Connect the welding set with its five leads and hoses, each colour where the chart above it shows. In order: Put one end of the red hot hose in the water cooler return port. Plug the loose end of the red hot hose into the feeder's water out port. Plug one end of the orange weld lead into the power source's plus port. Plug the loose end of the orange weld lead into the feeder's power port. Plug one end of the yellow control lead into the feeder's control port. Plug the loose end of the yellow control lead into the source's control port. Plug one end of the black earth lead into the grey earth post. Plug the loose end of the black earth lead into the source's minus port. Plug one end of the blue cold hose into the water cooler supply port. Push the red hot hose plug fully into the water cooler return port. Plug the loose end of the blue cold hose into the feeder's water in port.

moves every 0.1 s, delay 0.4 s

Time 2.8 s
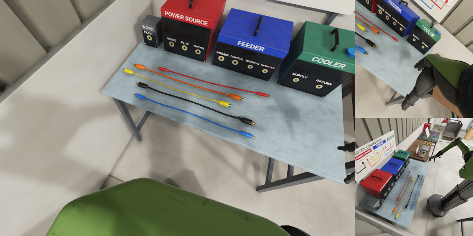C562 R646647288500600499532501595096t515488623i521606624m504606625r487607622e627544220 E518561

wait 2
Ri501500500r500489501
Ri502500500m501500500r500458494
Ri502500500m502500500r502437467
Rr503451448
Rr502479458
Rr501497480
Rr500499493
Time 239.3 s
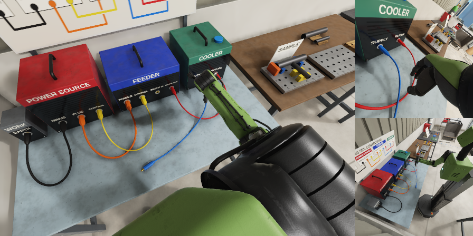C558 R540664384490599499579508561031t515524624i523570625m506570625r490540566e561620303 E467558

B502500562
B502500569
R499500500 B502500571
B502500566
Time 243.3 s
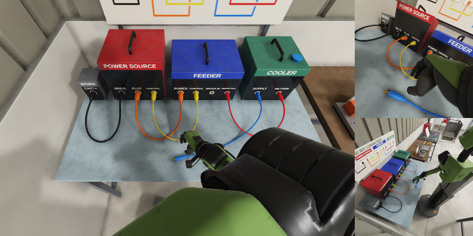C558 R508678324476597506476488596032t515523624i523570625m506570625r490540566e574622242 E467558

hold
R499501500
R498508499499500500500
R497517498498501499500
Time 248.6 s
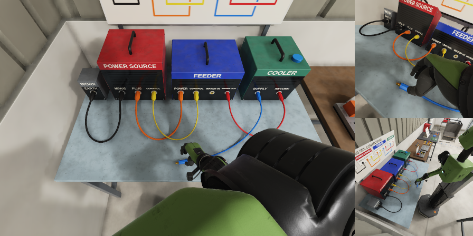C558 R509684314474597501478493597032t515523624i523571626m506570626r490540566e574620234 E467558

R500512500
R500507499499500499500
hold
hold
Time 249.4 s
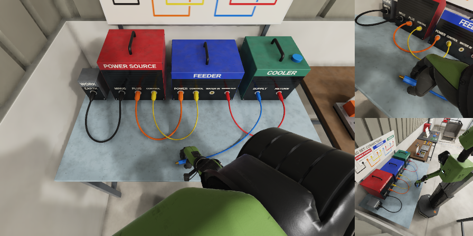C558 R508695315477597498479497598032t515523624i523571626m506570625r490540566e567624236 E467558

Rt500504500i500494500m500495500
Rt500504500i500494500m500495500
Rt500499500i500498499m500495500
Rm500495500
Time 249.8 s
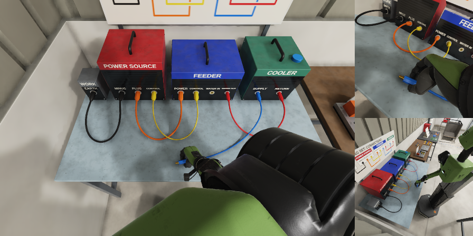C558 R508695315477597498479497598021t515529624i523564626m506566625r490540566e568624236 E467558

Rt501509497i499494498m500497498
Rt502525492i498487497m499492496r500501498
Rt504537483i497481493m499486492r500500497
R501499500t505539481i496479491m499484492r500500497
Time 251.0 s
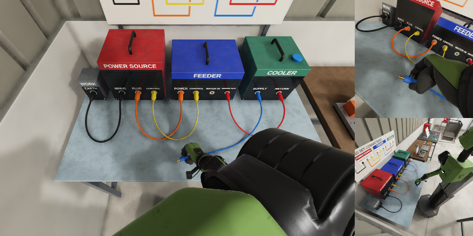C558 R510686317476597501479494598009t514534624i525557625m507559624r490540560e572622236 E467558

Rt504526490
Rr500501499
Rt505526489i498485494m499488494
Rt505527488
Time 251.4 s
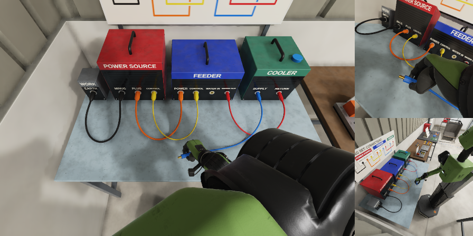C558 R511683318476597502478493597009t514534624i524558625m506559624r490542557e576620238 E467558

Rt504525490m499489495
hold
hold
hold
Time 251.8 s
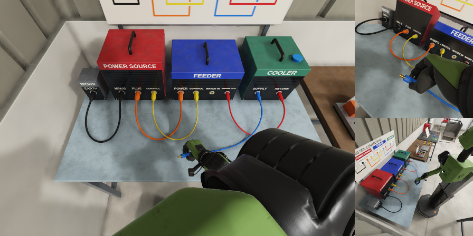C558 R511683318476597502478493597009t515535624i524558626m506559624r490543556e575620238 E467558

hold
R500500500
hold
hold
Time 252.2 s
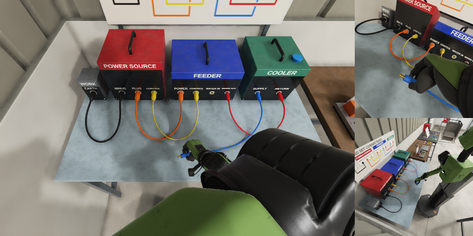C558 R511683318476597502478493597009t515534624i525558626m505559624r490543556e576620238 E467558

hold
hold
hold
hold
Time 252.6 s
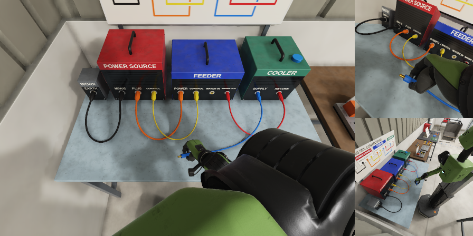C558 R511683318476597502478493597009t515534624i525558626m505559624r490543556e576620238 E467558

hold
hold
hold
hold
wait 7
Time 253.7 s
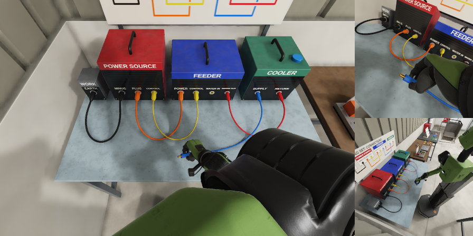C558 R511683318476597502478493597009t515534624i525558626m505559624r490543556e576620238 E467558

hold
hold
Ri496484493
hold
hold
Rt504528488
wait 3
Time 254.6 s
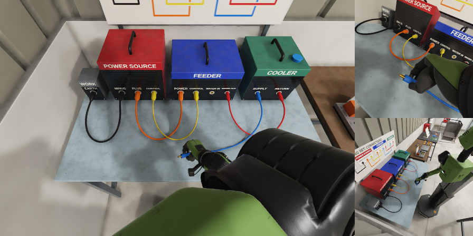C558 R511683318476597502478493597009t515534624i525557625m505559624r490543556e576620238 E467558

hold
Ri496484493
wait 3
Ri495484493
hold
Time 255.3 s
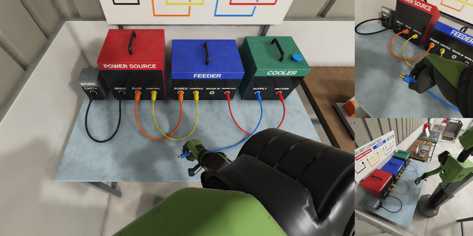C558 R511683318476597502478493597009t515534624i525557625m505559624r490543556e576620238 E467558

hold
Rt504526489i498485494
Rt504528488i498484493
hold
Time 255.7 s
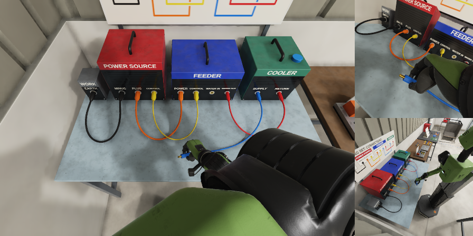C558 R511683318476597502478493597009t515534624i524557625m505559625r490543556e576620238 E467558

hold
hold
hold
hold
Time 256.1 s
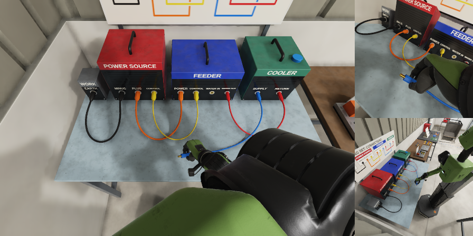C558 R511683318476597502478493597009t515534624i523558625m505559624r490543556e576620238 E467558

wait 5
Rt503527488
hold
hold
hold
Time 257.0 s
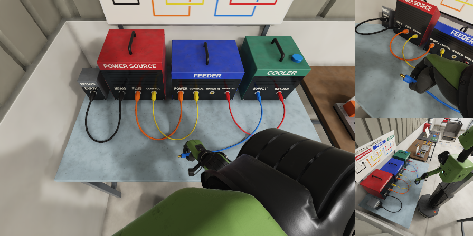C558 R511683318476597502478493597009t515534624i522558625m505559624r490543556e576620238 E467558

hold
hold
hold
hold
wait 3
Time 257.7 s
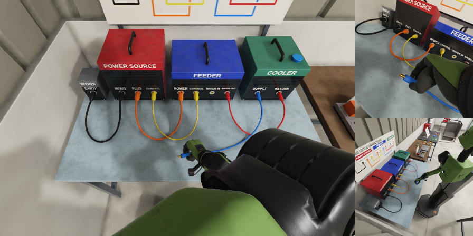C558 R511683318476597502478493597009t514535624i522558625m505559625r490543556e576620238 E467558

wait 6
Rm500489494
Rt503527488
hold
hold
Ri498484494
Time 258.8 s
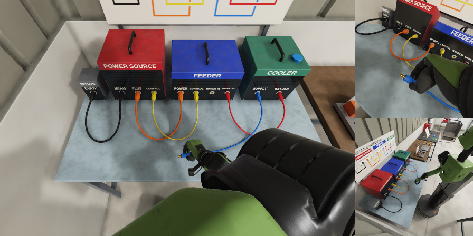C558 R511683318476597502478493597009t514535624i522558625m505559625r490543556e576620238 E467558

hold
Rt503525490i499485494m500489495
hold
hold
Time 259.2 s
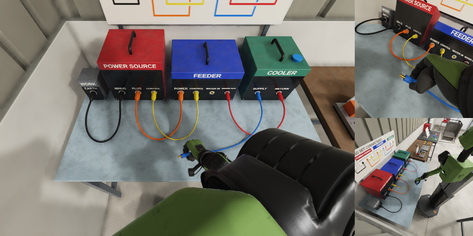C558 R511683318476597502478493597009t514535624i522558625m506559624r490543556e576620238 E467558

hold
hold
Rt505527488i496485494m499488494
Rt506527488
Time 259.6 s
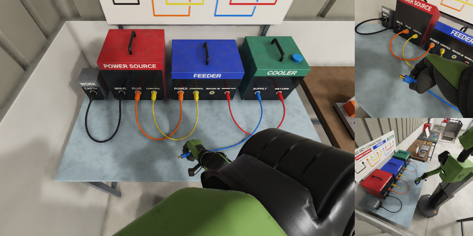C558 R511683318476597502478493597009t513534624i525557625m507560625r490543556e576620238 E467558

hold
Rt506525490i496486494m498489495
Rt506527488i496485493m498488494
hold
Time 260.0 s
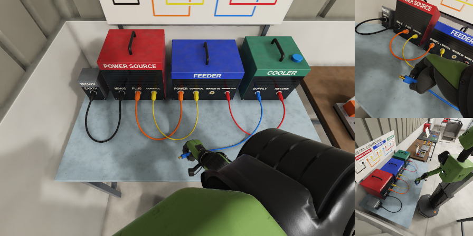C558 R511683318476597502478493597009t513534624i524556625m507560625r490543556e576620238 E467558

Rt506525490i498485494
Rt506527488i498484493
Rt505525490i498485494
hold
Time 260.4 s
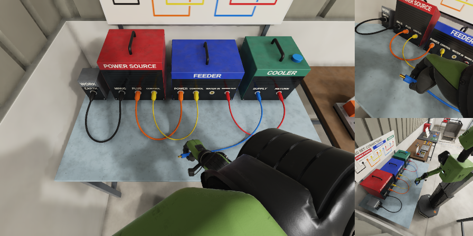C558 R511683318476597502478493597009t514535624i523558625m506559625r490543556e576620238 E467558

hold
hold
hold
hold
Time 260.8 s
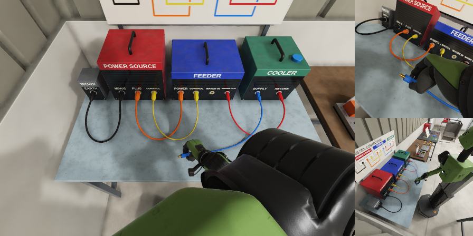C558 R511683318476597502478493597009t515535624i523558626m506559624r490543556e576620238 E467558

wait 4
B501500498
B508500486
B518499468
R500501501500500500500t503526489i498484493 B527499451
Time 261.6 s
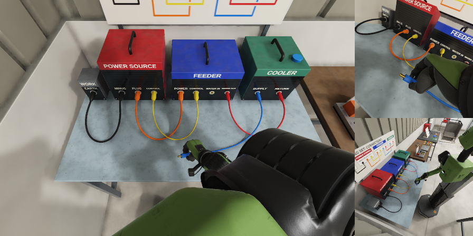C558 R511683318476597502478493597009t515534624i523558626m506559624r490543556e576620238 E467558

B532498443
Rt503525490i497485494m500489495 B534498442
Rt504526489i496485494 B530499449
B521499464
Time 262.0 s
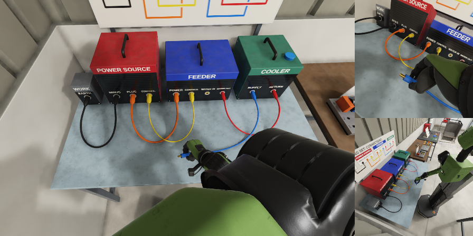C558 R511683319476597502478493597009t515534624i523558626m506559624r490543556e576620239 E467558

R501499499t504525490 B510500481
hold
R500499499
R499499499
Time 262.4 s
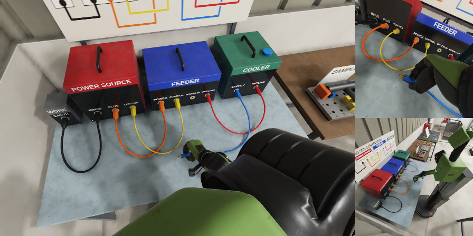C559 R512684318476597502478493597009t515535624i524558626m507559625r490543556e577620237 E467558

hold
hold
hold
hold
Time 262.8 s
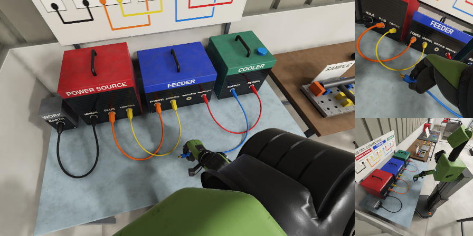C558 R511683318476597502478493597009t515534624i524558626m508559625r490543556e575620239 E467558

hold
hold
hold
hold
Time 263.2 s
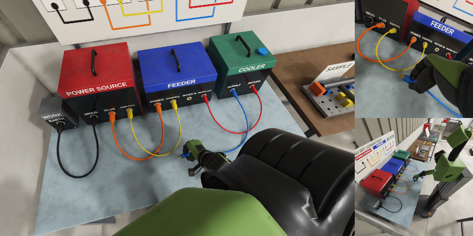C558 R511683318476597502478493597009t515534624i524558626m508559625r490543556e576620238 E467558

hold
hold
hold
hold
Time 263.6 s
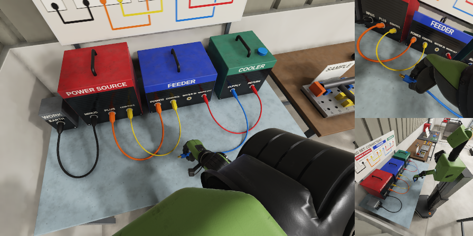C558 R511683318476597502478493597009t515534624i524558626m508559625r490543556e576620238 E467558

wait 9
Rt505525490i497485494m498488494
hold
hold
hold
R500500501
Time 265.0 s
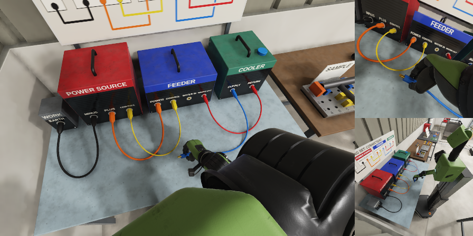C558 R511683318476597502478493597009t515535624i523558626m508559625r490543556e576620238 E467558

R501499505498503500500m499489494
R502498510495507500500
R503497515493511500500t503526489
R503497519491514499500
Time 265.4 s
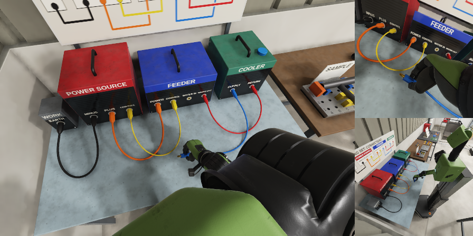C558 R511683318476597502478493597010t516534624i523558626m507559625r490543556e576620238 E467558

R504497521491516499500
R504496521491516499500t502529488i498483493
R504496520492517498500t502527489i498484494m499490495
R504496520492517498500t502529488i498483493m499488494
